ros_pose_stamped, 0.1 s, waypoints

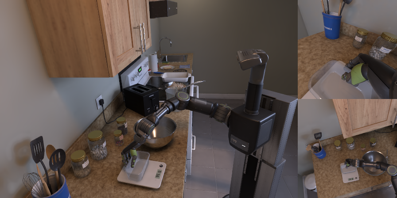R 658 -231 60, 19 43 -88, 75 -64 -15, 9, tips 17 38 112, 25 64 113, 7 63 114, -11 60 111, -27 56 98. Camera 929 481 756, -46 -79 -41, -85 53 -7
pose: {position: {x: 0.6578, y: -0.2311, z: 0.0595}, orientation: {x: -0.888, y: -0.391, z: -0.177, w: 0.163}}
gripper: {position: 0.0093}
thumb: {thumb_x: 0.0170, thumb_y: 0.0379, thumb_z: 0.1123}
index: {index_x: 0.0253, index_y: 0.0641, index_z: 0.1129}
middle: {middle_x: 0.0066, middle_y: 0.0626, middle_z: 0.1142}
ring: {ring_x: -0.0110, ring_y: 0.0604, ring_z: 0.1113}
little: {little_x: -0.0266, little_y: 0.0563, little_z: 0.0985}

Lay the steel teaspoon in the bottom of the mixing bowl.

pose: {position: {x: 0.6580, y: -0.2315, z: 0.0610}, orientation: {x: -0.887, y: -0.392, z: -0.181, w: 0.161}}
gripper: {position: 0.0170}
thumb: {thumb_x: 0.0170, thumb_y: 0.0339, thumb_z: 0.1126}
index: {index_x: 0.0250, index_y: 0.0667, index_z: 0.1131}
middle: {middle_x: 0.0066, middle_y: 0.0669, middle_z: 0.1143}
ring: {ring_x: -0.0110, ring_y: 0.0682, ring_z: 0.1114}
little: {little_x: -0.0279, little_y: 0.0680, little_z: 0.0993}
